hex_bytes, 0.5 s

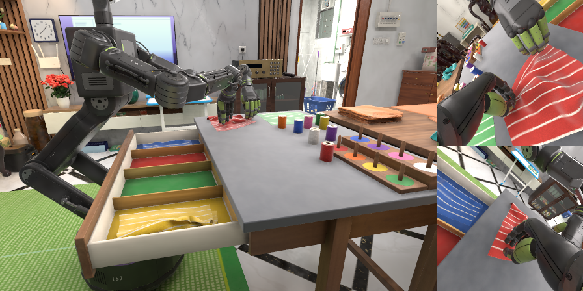R 10 263 1063, -1 100 0, -19 0 98, 9, tips 15 35 124, 22 59 126, 4 59 125, -12 60 122, -28 62 109. L 132 269 1188, 0 100 0, -20 0 98, 0, tips 16 -43 122, 21 -57 125, 4 -57 124, -13 -53 122, -27 -55 109. Base. Camera 1041, -1 33 94, 100 2 0

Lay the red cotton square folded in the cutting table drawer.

84FA5E7E1800800800B657FC7C77FF7FF82E8017FF83D7FF8008367FE8028498027897E180C800800800FF1800800800800800800800800800800800800800800800800800800
